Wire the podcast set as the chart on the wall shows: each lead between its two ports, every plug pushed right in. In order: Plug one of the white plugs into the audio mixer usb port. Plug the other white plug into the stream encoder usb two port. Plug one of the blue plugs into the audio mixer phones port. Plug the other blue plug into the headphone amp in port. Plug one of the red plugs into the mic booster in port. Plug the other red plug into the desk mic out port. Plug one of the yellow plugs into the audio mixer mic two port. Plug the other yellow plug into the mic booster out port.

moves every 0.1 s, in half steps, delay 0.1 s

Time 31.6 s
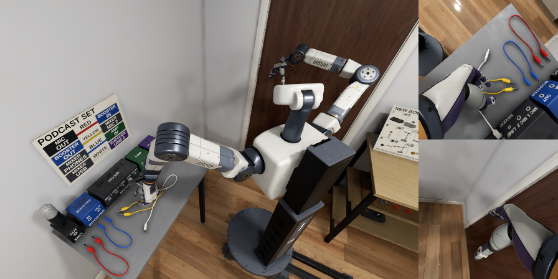C542 R610641540500600499457501590096t515488623i521606624m504606625r487607622l472604602e687605468 L418713373429570509445437555014t515474624i515433626m507457574r490460566l479461560e473600355

L516500476476454474500
L514500474478456472500
L510506473480456471500
L508512475484456469500e459546516
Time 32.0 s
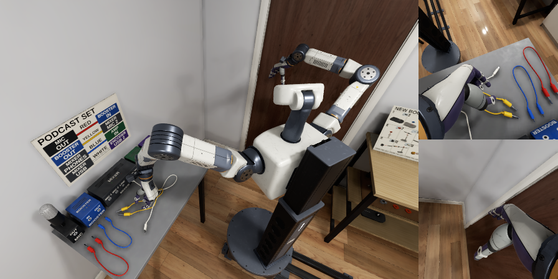C542 R610641540500600499457501590096t515488623i521606624m504606625r487607622l472604602e687605468 L422713367444580478421456543014t515474624i515433626m507457574r490460566l479461560e468605358

L507520479486458470500
L505526481489456468500
L503532480491458468500
L501532480494462473500
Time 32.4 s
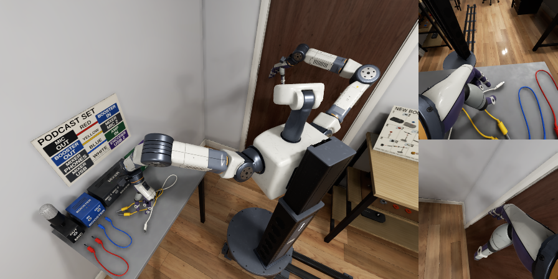C542 R610641540500600499457501590096t515488623i521606624m504606625r487607622l472604602e687605468 L425717362475586456403481517014t515474624i515433626m507457574r490460566l479461560e459617359

L503526482497472479500e478556497
L504520486498482486500e486540498
L503512492497492493500
hold
